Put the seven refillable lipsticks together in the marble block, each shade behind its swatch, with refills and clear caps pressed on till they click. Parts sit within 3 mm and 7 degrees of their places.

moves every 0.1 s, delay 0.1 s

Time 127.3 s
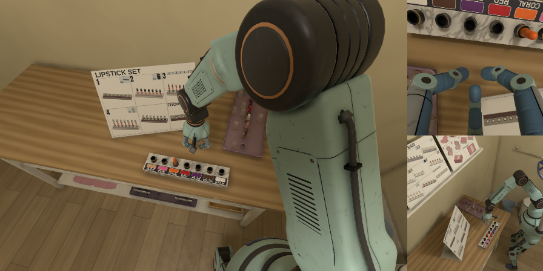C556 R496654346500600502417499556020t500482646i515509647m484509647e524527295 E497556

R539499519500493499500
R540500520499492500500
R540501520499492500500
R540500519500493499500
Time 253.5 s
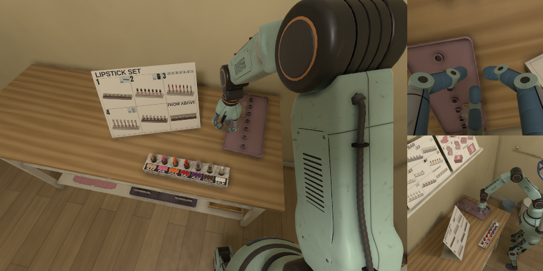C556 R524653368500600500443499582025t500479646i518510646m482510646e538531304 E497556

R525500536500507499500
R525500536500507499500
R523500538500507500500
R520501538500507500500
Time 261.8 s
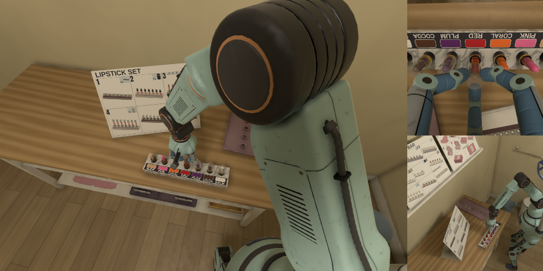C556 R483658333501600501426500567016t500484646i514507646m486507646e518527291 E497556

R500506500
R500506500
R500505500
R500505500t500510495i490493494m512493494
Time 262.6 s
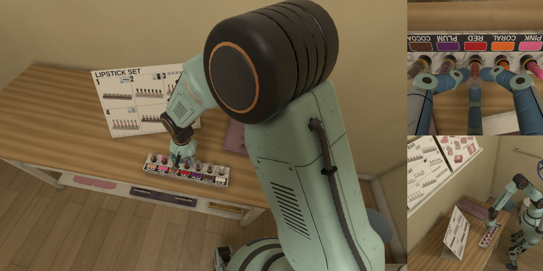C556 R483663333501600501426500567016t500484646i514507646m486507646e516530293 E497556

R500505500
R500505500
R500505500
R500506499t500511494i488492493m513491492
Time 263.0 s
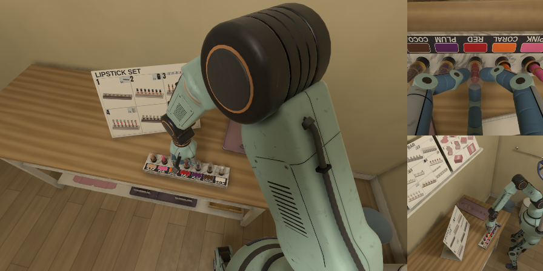C556 R483665333501600501426500567016t500484646i514507645m487507646e515531294 E497556

R500500500t500513493i485491491m516490490
Rt500514493m517489490
hold
hold
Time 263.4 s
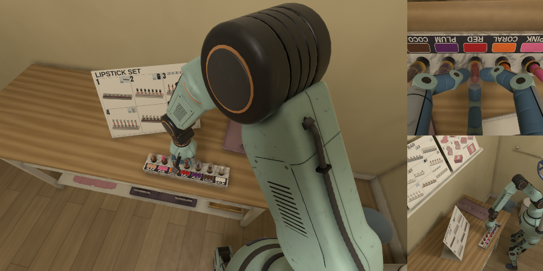C556 R483665333501600501426500567015t500484645i514507645m487507646e515531294 E497556

hold
hold
Rt500512495i487492493m514491492
Rt500505498i494497497m506496497
Rt500499500i501500500m499500500
Rt500498500i502501500m498501500
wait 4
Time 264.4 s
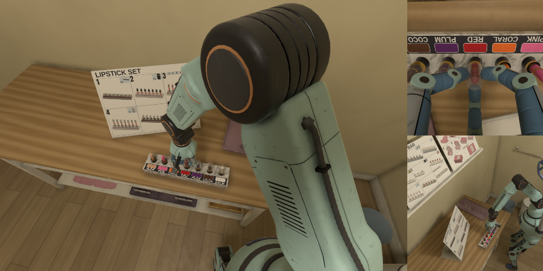C556 R483665333501600501426500567020t500481646i516508645m485508646e515531294 E497556

R500499500
R500496500
R500493500
R500490500
R500488500
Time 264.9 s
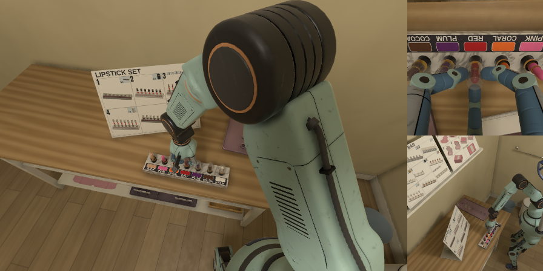C556 R483663333501600501426500567020t500481646i516508645m485508646e516530294 E497556

R500487500
R500488500
R499493500
hold
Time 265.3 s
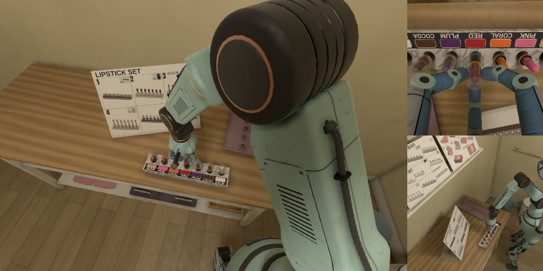C556 R483658333501600501426500567020t500481646i516508645m485508646e518527291 E497556

R500500500
hold
hold
R501499500
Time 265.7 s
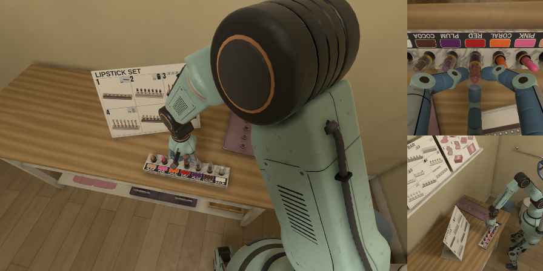C556 R483657333501600501426500567020t500481646i516508645m485508646e518527291 E497556

R503496504
R507494508
R513493513
R519493517
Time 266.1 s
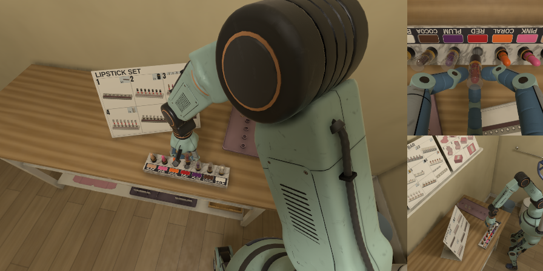C556 R485656335501600501426500567020t500481646i516508645m485508646e519526291 E497556

R526495521
R532497524
R536498526
R536499525
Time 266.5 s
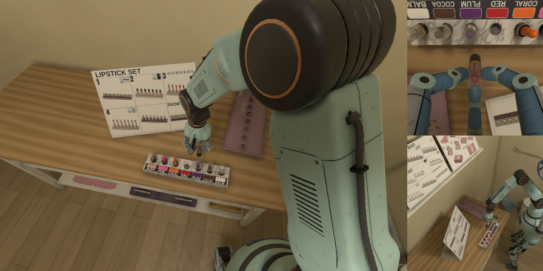C556 R497654345501600501426500567020t500481646i516508645m485508646e525526294 E497556

R536499525
R536499525
R536499526
R534499528
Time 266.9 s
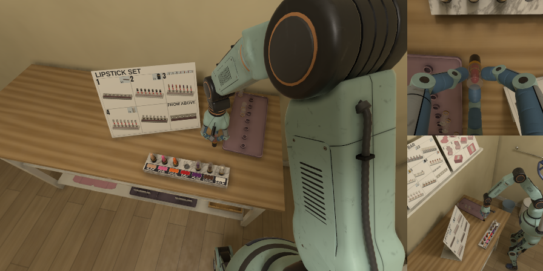C556 R513653356500600501426500567020t500481646i516508645m485508646e533527298 E497556

R532499531
R529500532
R528500533501500500500
R529500534
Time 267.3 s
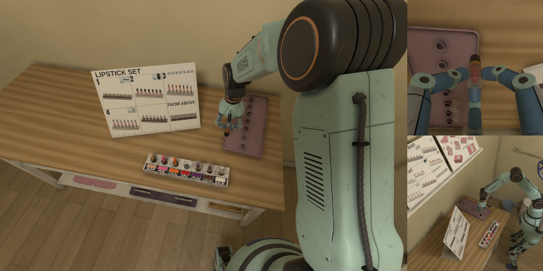C556 R527653369500600501426500567020t500481646i516508645m484508646e539531305 E497556

R528500534
R528500534
R527501534
R527501535
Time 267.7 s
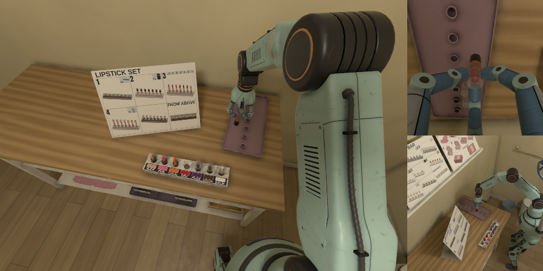C556 R539653384500600501426499567020t500481646i516508645m484508646e545538312 E497556

R526500535
R524500536
R516501539
R509503541
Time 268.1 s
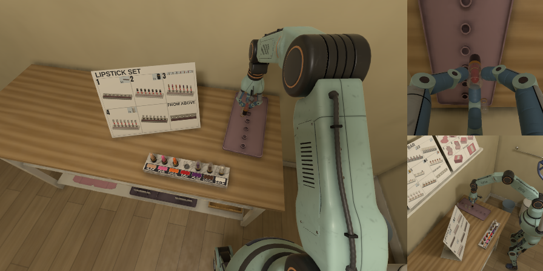C556 R550653400500600501426500567020t500481646i516508645m484508646e550550320 E497556

R504506540
R501510535
R500516523
R500522511
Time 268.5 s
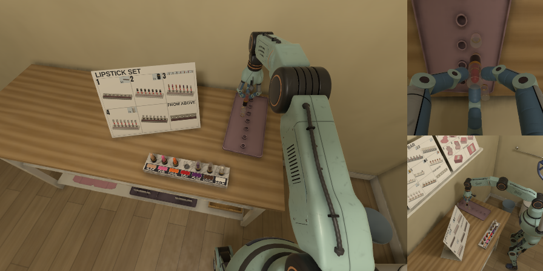C556 R552656415500600501426500567020t500481646i516508645m484508646e552572329 E497556

R500520504
R500515501
R500508501
R500503500
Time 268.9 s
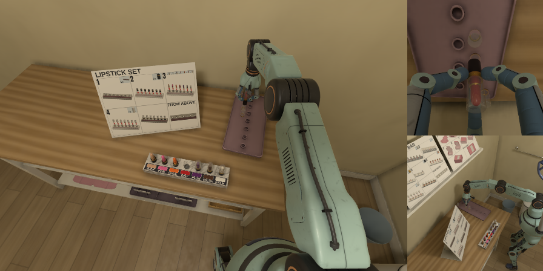C556 R552664417500600501426499567020t500481646i516508645m484508646e552581331 E497556

R500501500t500500499
hold
Rt500498501i502502501m504499500
Rt500497501
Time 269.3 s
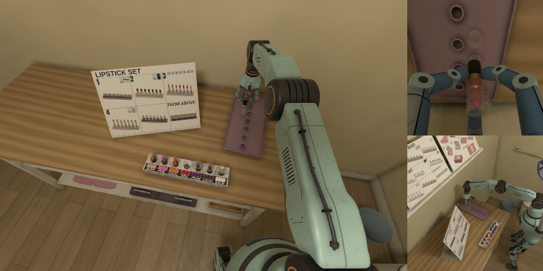C556 R552664417500600502426499567021t500481645i516508645m485508646e552581332 E497556

Rm504498500
Rm504498501
Rm504498500
Rt500499500m504497500
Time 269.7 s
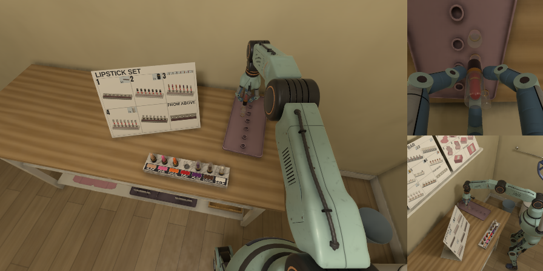C556 R552664417500600502426499567021t500478646i518510646m489506647e552581331 E497556

Rm505497499
Rm504497500
Rm504498500
Rt500504499i495497498m504498497
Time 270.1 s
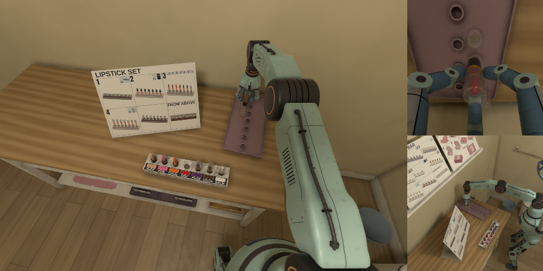C556 R552664417500600502426499567018t500477646i518510646m494503647e552581331 E497556

Rt500503501i498499501m502499500
Rt500504500i497498500
Rt500501499i498499499m502499499
Rt500504497i493496496m507496495
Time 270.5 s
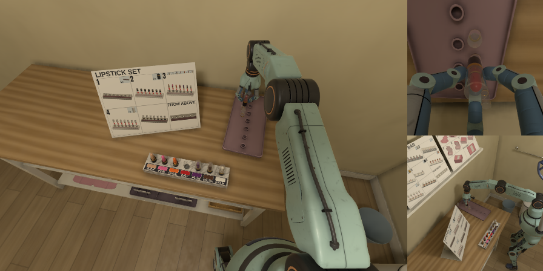C556 R552664417500600502426499567013t500480647i516510647m496502647e552581332 E497556

Ri494496496
Rt500505498i494496496
Ri497498499
Rt500503499i496498498m504498498
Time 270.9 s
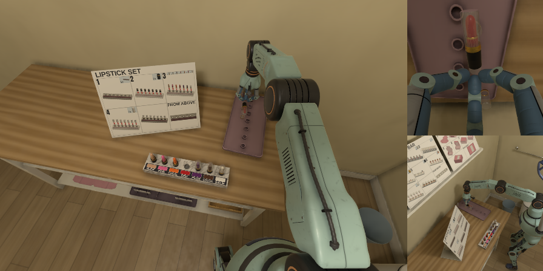C556 R552664417500600502426499567005t500484644i512506643m501499642e552581332 E497556

Rt500499503i501501503m496503504
Rt500499503
Rt500500502i500500502
Rt500504501i497498501
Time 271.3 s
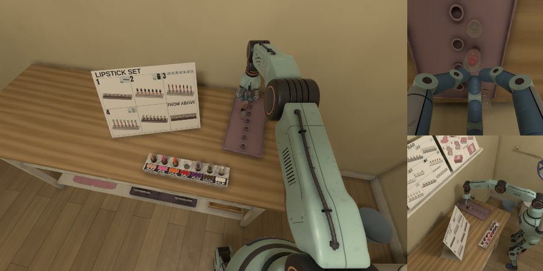C556 R552664417500600502426499567007t500483646i513507646m498501646e552581331 E497556

Rt500505500
Rt500505500i496498500
Rt500506500i495497500
Rt500506500i495497500
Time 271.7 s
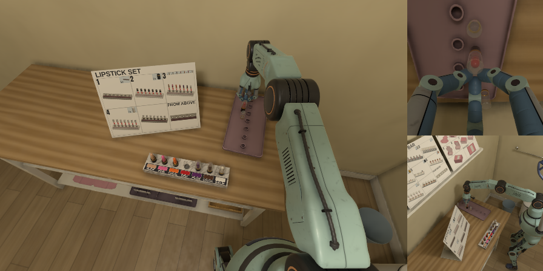C556 R552664417500600502426499567003t500488647i510506647m497502647e552581331 E497556

Rt500506499i494497499
Rt500504498i495497497m503498498
Rt500509495i489493493m510494494
Rt500513493i483490489m516490489
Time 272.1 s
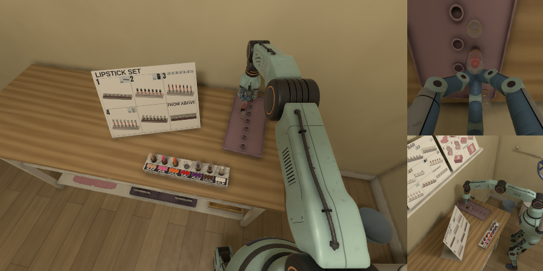C556 R552664417500600502426499567000t500491647i508505648m496503647e552581331 E497556

Rt500515492i481490488m518489488
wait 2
Ri483491488
Rm517490487
hold
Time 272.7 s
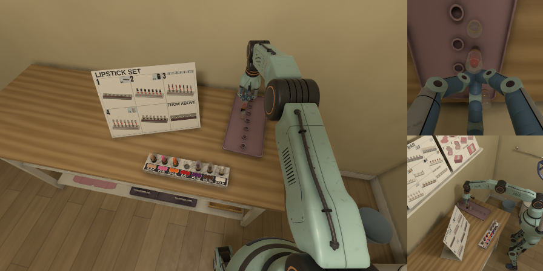C556 R552664417500600502426499567000t500493647i507502647m496503647e552581331 E497556

hold
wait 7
R500500501
R500499502
R500499502
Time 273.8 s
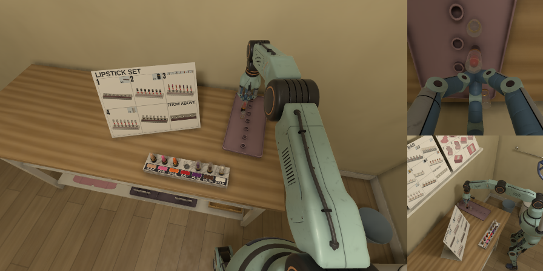C556 R552664417500600502426499567000t500493647i507502646m496503647e552582332 E497556

R500499503
R500499503
R500498503
R499497502
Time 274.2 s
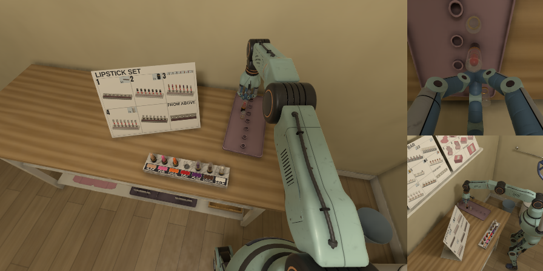C556 R552664419500600502426499567000t500493647i507502646m496503647e552585332 E497556

R499495502
R500493501
R500491500
R500489500
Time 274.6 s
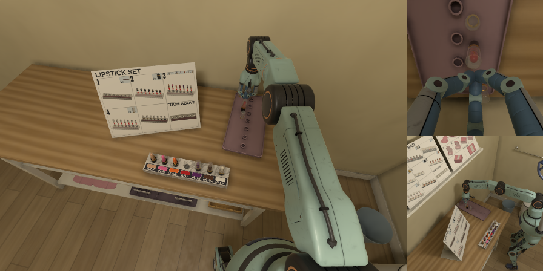C556 R552661419500600502426499567000t500493647i507502646m496503647e552586332 E497556

R500490500
R500491500
hold
hold
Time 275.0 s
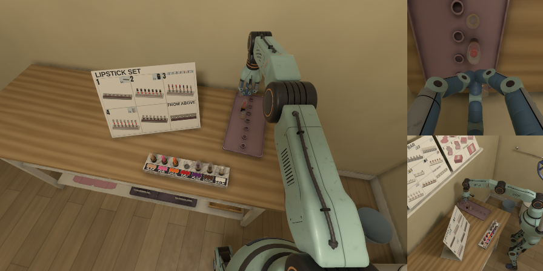C556 R552657419500600502426499567000t500493647i507502646m496503647e552584332 E497556

hold
hold
R499500497t500511494i485493491m514491490
R499501494t500500497i497500496m502498496
R499501492499500500500t500487499i510507499m488506499
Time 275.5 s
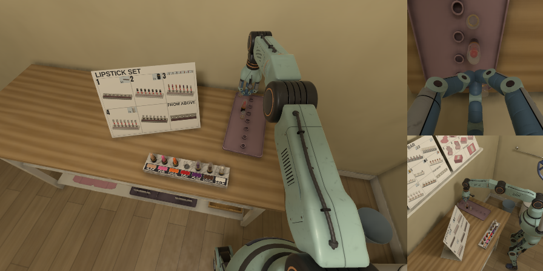C556 R551657419500600502426499567000t500493647i507502647m496503647e552582331 E497556

R499503489t500484500i514510500m484509500
R498504490499500500500t500486501m485509501
R499504491
R500505495
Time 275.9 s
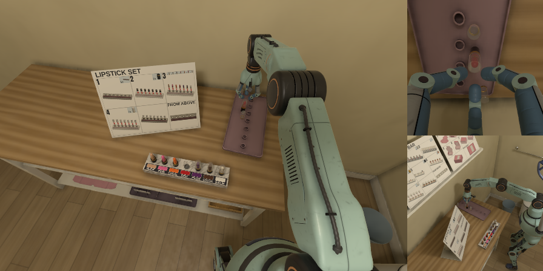C556 R551658415500600501426500567025t500478646i518510646m483510646e551574330 E497556

R500504499
hold
hold
hold
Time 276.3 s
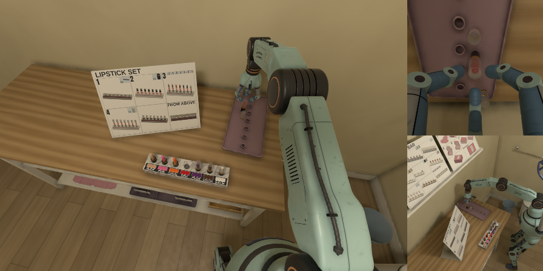C556 R551660413500600500426500567032t500476646i521512646m479512646e551573330 E497556

R500503499
R500505499
R500508500
R500511500
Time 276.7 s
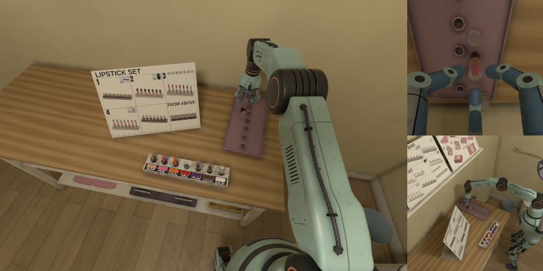C556 R551661413500600500426500567033t500476646i521512646m479512646e551573330 E497556

R500511500
R500508500
R500505500
R500503500
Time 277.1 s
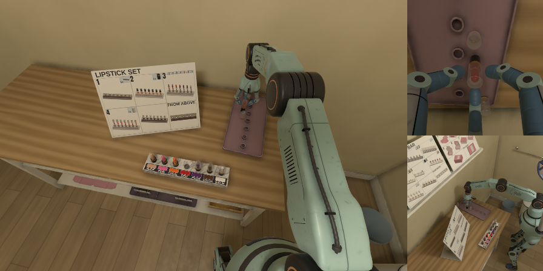C556 R551666413500600500426500567033t500476646i521512646m479512646e551576330 E497556

R500502500
hold
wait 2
Rt500505500i496498500m504498500
hold
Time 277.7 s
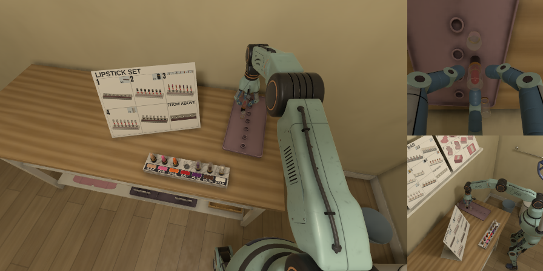C556 R551666413500600500426500567033t500476646i521512646m479512646e551576331 E497556

Ri496498500m504498500
Rt500505500i496497500m504498500
Ri496498500m504498500
Rt500504500i496498500m504498500
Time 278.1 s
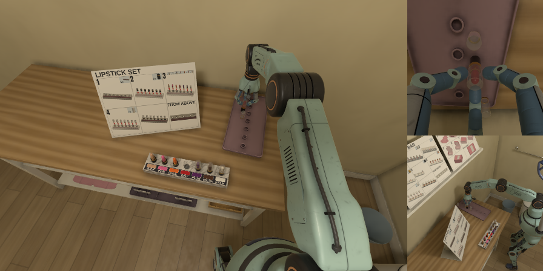C556 R551666413500600500426500567023t500481646i517510647m483510646e551576331 E497556

Rt500501500i496498500m500499500
Rt500503499i496497498m504497498
Rt500509496i489493494m511493494
Rt500513493i484491490m517490490
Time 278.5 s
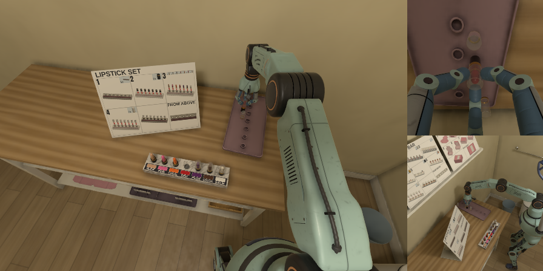C556 R551666413500600500426500567018t500483647i514508647m484509647e551576331 E497556

Rt500511495i488493493m513493493
hold
hold
R500493499
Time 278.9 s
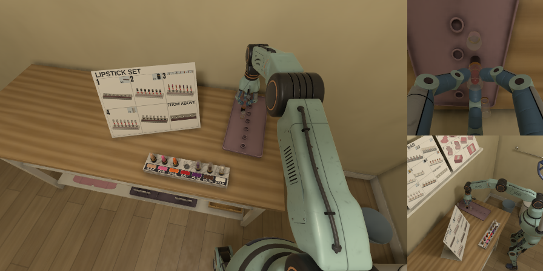C556 R551666413500600500426500567016t500485646i513508646m486508646e551576330 E497556

R500486499
R500480499
R500474499
R499467498
